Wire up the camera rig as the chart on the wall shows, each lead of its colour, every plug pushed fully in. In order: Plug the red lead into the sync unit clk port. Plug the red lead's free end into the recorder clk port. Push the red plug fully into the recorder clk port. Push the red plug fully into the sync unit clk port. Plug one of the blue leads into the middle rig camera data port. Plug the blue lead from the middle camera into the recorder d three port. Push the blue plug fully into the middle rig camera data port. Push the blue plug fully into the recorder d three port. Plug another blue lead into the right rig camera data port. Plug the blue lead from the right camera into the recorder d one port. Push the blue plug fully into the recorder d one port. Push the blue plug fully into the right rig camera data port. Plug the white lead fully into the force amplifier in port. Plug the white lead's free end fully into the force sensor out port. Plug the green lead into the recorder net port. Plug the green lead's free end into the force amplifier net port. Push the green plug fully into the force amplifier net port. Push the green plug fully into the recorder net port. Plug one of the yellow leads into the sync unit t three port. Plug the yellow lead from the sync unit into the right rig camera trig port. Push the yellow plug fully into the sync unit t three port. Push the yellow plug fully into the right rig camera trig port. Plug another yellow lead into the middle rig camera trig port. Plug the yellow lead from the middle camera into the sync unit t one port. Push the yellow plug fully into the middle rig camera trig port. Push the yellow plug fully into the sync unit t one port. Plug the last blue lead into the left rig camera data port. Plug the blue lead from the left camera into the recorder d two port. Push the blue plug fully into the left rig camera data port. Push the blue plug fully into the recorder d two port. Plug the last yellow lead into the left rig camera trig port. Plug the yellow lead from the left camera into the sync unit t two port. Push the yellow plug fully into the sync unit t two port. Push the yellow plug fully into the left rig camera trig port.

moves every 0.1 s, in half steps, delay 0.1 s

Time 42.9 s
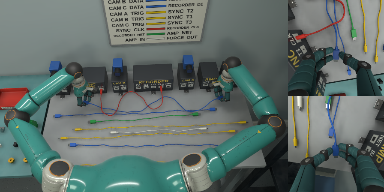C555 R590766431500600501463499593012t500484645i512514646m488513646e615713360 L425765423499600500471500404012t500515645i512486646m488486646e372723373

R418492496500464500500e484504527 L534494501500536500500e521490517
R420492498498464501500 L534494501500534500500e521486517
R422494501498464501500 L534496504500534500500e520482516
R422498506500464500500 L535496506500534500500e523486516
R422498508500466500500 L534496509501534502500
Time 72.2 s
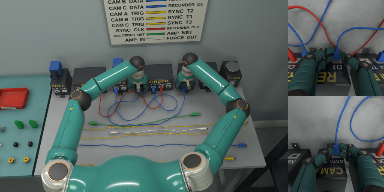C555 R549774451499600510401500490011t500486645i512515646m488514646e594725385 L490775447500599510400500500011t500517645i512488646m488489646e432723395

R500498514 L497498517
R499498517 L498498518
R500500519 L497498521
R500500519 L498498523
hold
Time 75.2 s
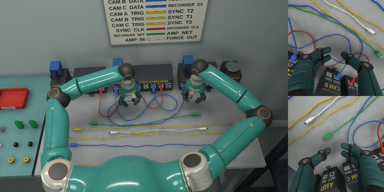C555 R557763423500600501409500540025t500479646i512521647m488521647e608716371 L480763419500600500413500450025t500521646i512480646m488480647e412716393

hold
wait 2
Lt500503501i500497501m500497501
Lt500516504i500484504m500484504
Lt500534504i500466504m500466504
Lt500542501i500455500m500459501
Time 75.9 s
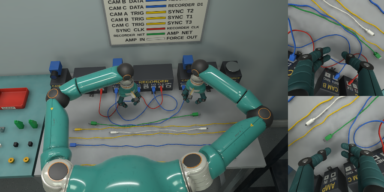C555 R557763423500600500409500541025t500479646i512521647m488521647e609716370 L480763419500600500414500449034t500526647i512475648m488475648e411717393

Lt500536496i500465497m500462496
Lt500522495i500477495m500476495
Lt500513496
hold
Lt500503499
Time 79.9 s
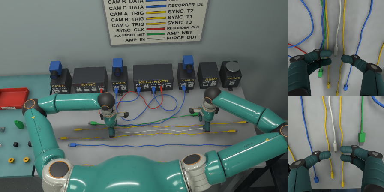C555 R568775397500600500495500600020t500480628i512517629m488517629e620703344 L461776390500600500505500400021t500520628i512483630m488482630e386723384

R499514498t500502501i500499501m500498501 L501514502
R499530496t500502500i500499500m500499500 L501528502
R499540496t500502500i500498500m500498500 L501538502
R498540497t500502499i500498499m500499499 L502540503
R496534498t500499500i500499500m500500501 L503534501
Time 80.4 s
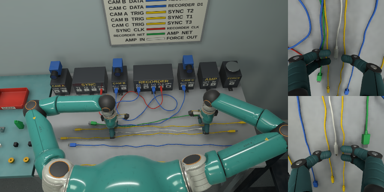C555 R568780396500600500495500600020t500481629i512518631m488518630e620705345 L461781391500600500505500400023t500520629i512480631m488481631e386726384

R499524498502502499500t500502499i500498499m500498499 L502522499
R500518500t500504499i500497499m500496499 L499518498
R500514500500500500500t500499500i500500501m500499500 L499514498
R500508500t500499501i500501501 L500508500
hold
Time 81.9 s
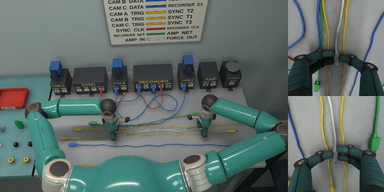C555 R568787396500600500495500600006t500486629i512509630m488511631e620707347 L461787391500600500505500400008t500514630i512488630m488489631e387730383

Li500505500
Lt500499500i500501500m500501500
Lt500497499i500501499m500503499
Lt500494498i500503498m500505498
Lt500493497i500505498m500506497
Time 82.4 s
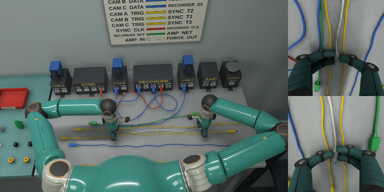C555 R568787396500600500495500600004t500487629i512508630m488510630e620707347 L461787391500600500505500400007t500515629i512490630m488490631e387730383

hold
hold
hold
R500502500 L501504497
R500490500 L499494498t500494497
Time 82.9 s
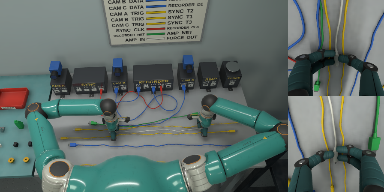C555 R568787396500600500495500600004t500488629i512508630m488510630e620707347 L461787391500600500505500400005t500513629i512491630m488490630e387730383

R497478499 L499480498
R496464498 L504462499
R493456497t500503499i500498499m500497499 L507454500
R494460499 L507460500e509472506
R496472501 L506472501
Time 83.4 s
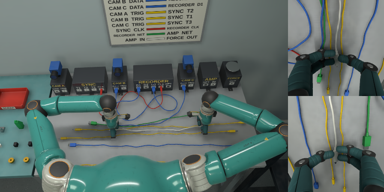C555 R567779396500600500495500600005t500487629i512508630m488510631e620705345 L462779391500600500505500400005t500513629i512491630m488490630e387726384

R498486501 L502486503
Rt500505498i500496499m500496498
L500500500
R500500500t500505497i500495498m500495498
Rt500506496i500495497m500494497
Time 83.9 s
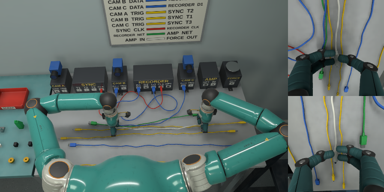C555 R567776396500600500495500600004t500488630i512508631m488510631e620704345 L462777391500600500505500400005t500513629i512491630m488490630e388723385

hold
R500502500
R503518501
R506534501
R507540503
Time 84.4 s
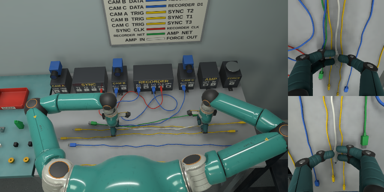C555 R567779396500600500495500600004t500488629i512508631m488510631e620704345 L462777391500600500505500400005t500513629i512491630m488490630e388723385

R504540502
R501534502
R500524500t500507496i500495497m500494497
Rt500503498i500498498m500497498
R500504500t500497499i500505499m500503499
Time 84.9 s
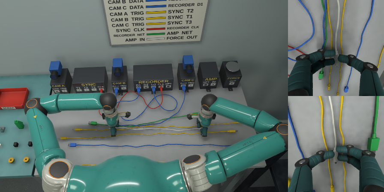C555 R568787396500600500495500600004t500488629i512508630m488510631e620708347 L462777391500600500505500400005t500513629i512491630m488490630e388723385

Rt500493501i500509500m500507500
R500504500t500493501i500510501m500508500
Rt500494501i500508501m500508501
Rt500496501i500506501m500507501
Rt500497501
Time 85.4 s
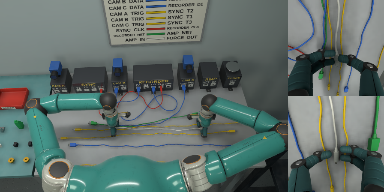C555 R568787396500600500495500600019t500481629i512517630m488517630e620708347 L462777391500600500505500400005t500513629i512491630m488490630e388723385

Ri500503501
hold
Ri500501501m500501502
R502502499500502500500
R502502499500506500500i500500501
R501504497500508500500t500500501m500500501
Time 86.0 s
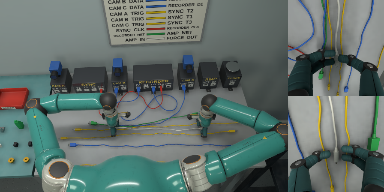C555 R568787396500600500496499600023t500479629i512520631m488520631e620708347 L462777391500600500505500400005t500513629i512491630m488490630e388723385

R499504498500508500500t500504500i500496500m500496500
R502504499t500505500i500494500m500495500
R502504499497502499500m500494500
Rt500503500i500494500m500495500
Rt500503500i500494500m500495500
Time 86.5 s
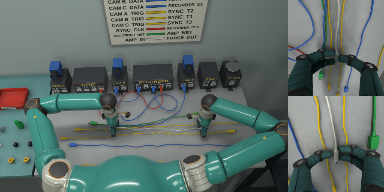C555 R568787396500600500501500600015t500484629i512515631m488516631e620708347 L462777391500600500505500400005t500513629i512491630m488490630e388723385

Rt500503500i500494500m500495500
Rt500503500i500494499m500495500
Rt500504500i500494499m500495500
Rt500499500i500494500m500501500
Rt500502498i500498499m500498499
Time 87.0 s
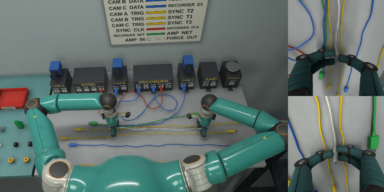C555 R568787396500600500501500600006t500486630i512509631m488511631e620708347 L462777391500600500505500400005t500513629i512491630m488490630e388723385

Rt500505497i500496497m500496498
R501492497t500508496i500495496m500494497
R501478497
R497464502t500506497
R493456504
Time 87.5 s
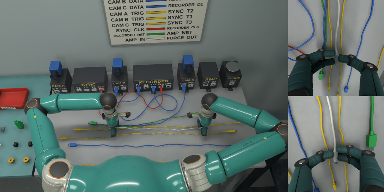C555 R568784396500600500501500600004t500487629i512508630m488510630e620707346 L463777391500600500505500400005t500513629i512491630m488490630e388723385

R493462504
R494472502
R497486499
hold
hold
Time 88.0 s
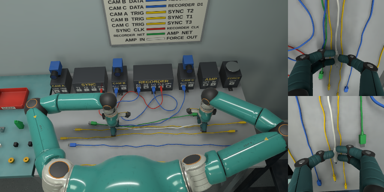C555 R566776396500600500501500600004t500487629i512508630m488510630e620705346 L462777391500600500505500400005t500513629i512491630m488490630e388723385

R500478500 L502484499
R501458502500496500500 L504468499
R507456510500484500500 L514460500500506500500
R514464522500474500500 L527462501500514500500
R519476528500466500500 L544472505500522500500
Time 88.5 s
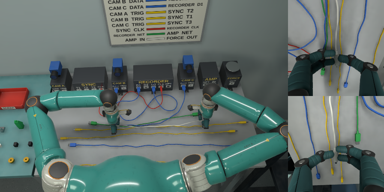C555 R567769398500600500493500600004t500487629i512508630m488510630e620703345 L465770391500600500502500400005t500513629i512491630m488491630e390720386

R516488528500464500500 L558486508500528500500
R514490529500464500500 L559492507500530500500
R517490530500464500500e496502512 L557492506500528500500
R517492530500462500500 L558492508500528500500
R517494530502462499500 L558494508500530500500
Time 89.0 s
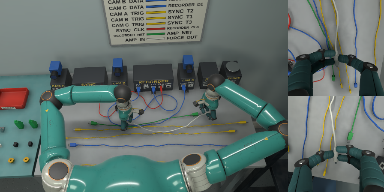C555 R572765406500600500460500592004t500487629i512508630m488510630e619705348 L480766393500600500476500403005t500513629i512491630m488491630e404719391

R515496531502464499500 L557494506500530500500
R515496531500464500500 L557492503502530499500
R515496531500464500500 L557494503502528499500
R514496529502464499500 L558498505500528500500e560490504
R514498529502464499500 L559498507500530500500
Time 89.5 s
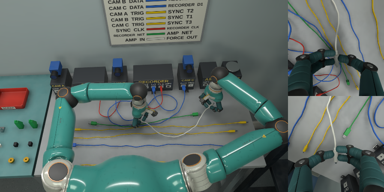C555 R576764414500600500431500573004t500487629i512508630m488510630e618707352 L495765394499600500451500413005t500513629i512491630m488491630e420718395

R517498530500464500500 L559494507502530499500
R517500530500464500500 L561498505500528500500
R517500530502462499500 L563500504499528498500
R517500530502462499500 L563502504501530497500
R519500528500464500500 L561502505502530499500
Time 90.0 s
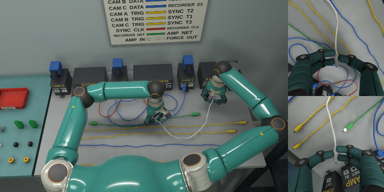C555 R580764423500600501410500544004t500487629i512508630m488510630e617710356 L512764396499600499428499430005t500513629i512491630m488491630e437716394

R516500528500464500500 L557502506500530500500
R516502528500464500500 L554500505500528500500
R516502528502464499500 L555498504502528499500
R516502528502464499500 L556500502502530499500
R514502529500464500500 L553502504500528500500
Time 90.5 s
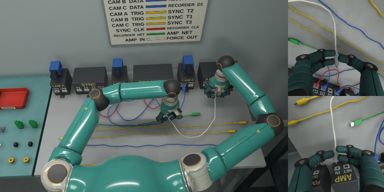C555 R585764430500600501401500512004t500487629i512508630m488510630e615713361 L528764398499600500412499453005t500513629i512491630m488491630e453715391

R514502529500466500500 L550502508500526500500
R513502527502468499500 L548502504501524497500
R513502523501470497500 L543502500501520497500
R508502516499478498500 L533502500502516499500
R505502511500486500500e496494508 L522502500502510499500
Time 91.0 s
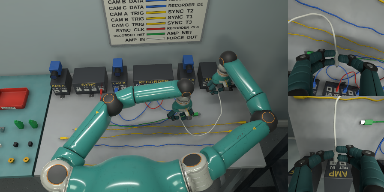C555 R588764437500600500402500481004t500487629i512508630m488510630e612716366 L541765399500600500404499473005t500513629i512491630m488491630e467715385

R502500506e497494502 L510500501500504500500e507492493
R501498502 L503500501500502500500
R500500500500500500500 L500500500
hold
hold
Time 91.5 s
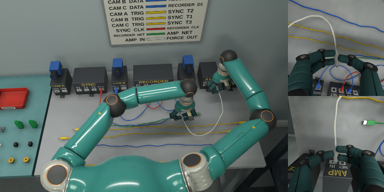C555 R589764438500600500403500477004t500487629i512508630m488510630e611716367 L543765398500600500403500477005t500513629i512491630m488491630e470714383

B504500495
B517500483
B533499467
B545499454
B548498451
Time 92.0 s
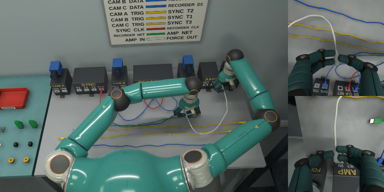C555 R598764440500600501401500484004t500487629i512508630m488510630e614716368 L549765403500600500401500484005t500513629i512491630m488491630e474714390

B542499457
B528499471
B511500488
hold
hold
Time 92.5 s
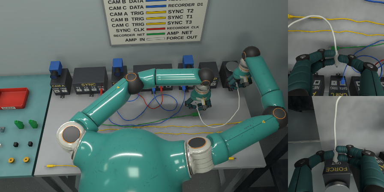C555 R614765444500600500400500495004t500487629i512508630m488510630e623716369 L561765413499600500400499495005t500513629i512491630m488491630e487714410

hold
hold
hold
hold
R500502500
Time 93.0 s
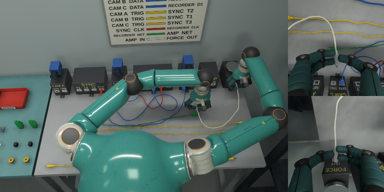C555 R613764443500600500400500495004t500487629i512508630m488510630e622716369 L561765412500600500400500495005t500513629i512491630m488491630e486714409

R506516506
R511530510497498499500 L503500501
R507540514 L503498501
R500544519 L503496501
R499542520
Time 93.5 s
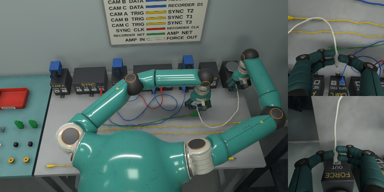C555 R615771445500600499400500494004t500487629i512508630m488510630e621718371 L561765412500600500400500495005t500513629i512491630m488491630e487714409

R503536519 L501500502
R502524518 L503500501
R503512515
R501504509
hold
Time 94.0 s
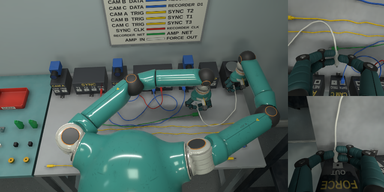C555 R615778450500600499400500494004t500487629i512508630m488510630e619723376 L562765412500600500400500495005t500513629i512491630m488491630e487713408

hold
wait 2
R497502502
R493502504498500501500
R494502506
R496502505
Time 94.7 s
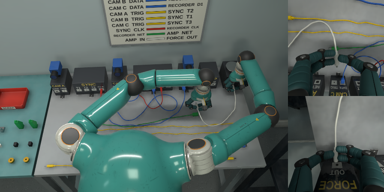C555 R614779451500600499400500494004t500487629i512508630m488510630e618723377 L562765412500600500400500495005t500513629i512491630m488491630e487713408

R498502504
R499500506
R499500506
R499500506
R497500507
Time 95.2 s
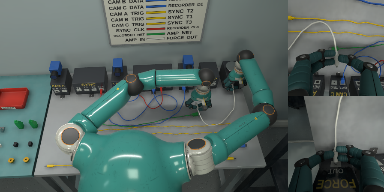C555 R614779452500600498400500494004t500487629i512508630m488510630e618724378 L561765412500600500400500495005t500513629i512491630m488491630e487713408

R498500508
hold
hold
hold
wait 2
R499498503500498500500t500509495i500492496m500492497
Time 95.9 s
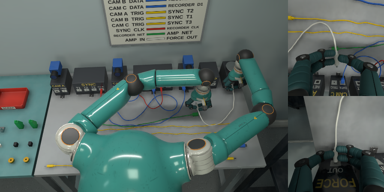C555 R613779453500600498400500494004t500487629i512508631m488510630e617724379 L562765412500600500400500495005t500513629i512491630m488491630e487713408

R501498502t500510494i500491495m500492496
R501498504500498500500m500491496
R498498508500496500500t500511494i500490495
R498498511
R499498513t500511493
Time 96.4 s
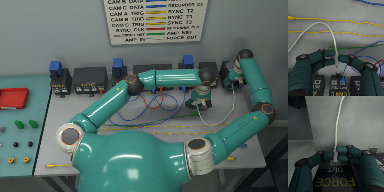C555 R614779453500600498400500492004t500488629i512508631m488509630e617724379 L562765412500600500400500495005t500513629i512491630m488491630e487713408

R498498516503500501500
R498498518
R496498519
R497498517
R497498517
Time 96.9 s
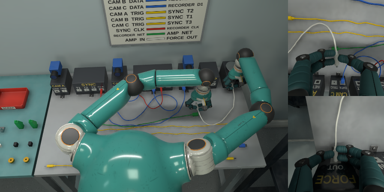C555 R614778454500600498400500492004t500488630i512508631m488509631e616724381 L562764412500600500400500495005t500513629i512491630m488491630e487713408

hold
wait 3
R496500508t500510494
R496500501t500508496i500493496m500494497
R496500498t500503499i500498499m500498499
R497500495t500499500i500501500m500501500
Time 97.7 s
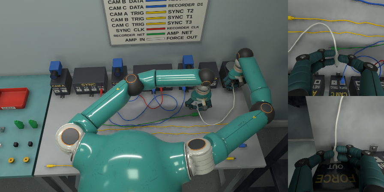C555 R614778454500600499400500492004t500487630i512507631m488509631e616724380 L562765412500600500400500495005t500513629i512491630m488491630e487713408

R498496494t500498499i500502500m500503500
R500492493t500497499i500504500m500504500
R500476488t500496499i500505500m500505500
R495458482t500495500i500510500m500507500
R485440474i500508499
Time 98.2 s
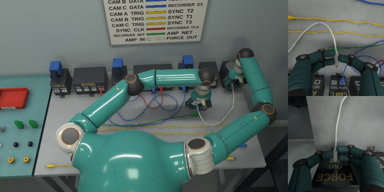C555 R613776452500600499400500492011t500484629i512511631m488513631e617723379 L561765412500600500400500495005t500513629i512491630m488491630e487713408

R473428470e512464478 L498500501
R453426469500502500500e508464483 L487498513
R436428472e501472494 L474494529
R427430491e489476517 L459496546
R424436509e478480536 L448504556
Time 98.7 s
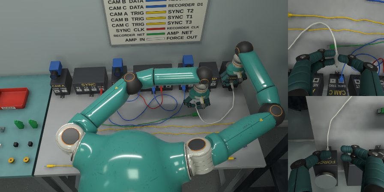C555 R603757445500600500400500492021t500480629i512519630m488518631e620715374 L559764415500600500400500495005t500513629i512491630m488491630e485713411

R425440532498502501500e466474554 L440502566
R432446549 L435502569
R437452561500502500500 L439504564
R443456566 L448506556
R451456563 L461502542
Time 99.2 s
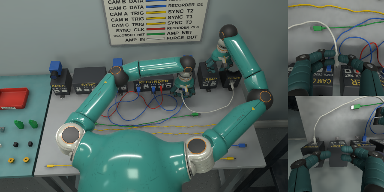C555 R584742454500600499400500494021t500480630i512519630m488518631e609709389 L543765432500600500400500495005t500513629i512491630m488491630e469715421

R461460557 L473500528500500500500
R471470543502500499500e450436523 L484500513e490500507
R476480530 Le492500503
R490486514
R496498505
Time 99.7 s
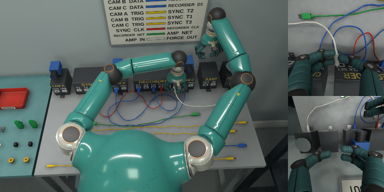C555 R574732467500600499400500494021t500480630i512519630m488518631e593698400 L536765438500600500400500495005t500513629i512491630m488491630e463716424

hold
hold
hold
hold
B500497500
B501492500
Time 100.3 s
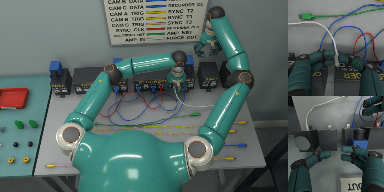C555 R573732468500600500400500494021t500480630i512519630m488518631e592698400 L536765438500600500400500495005t500513629i512491630m488491630e463715424

B502487500
B503482500
B504478500
B505473499
B505470499
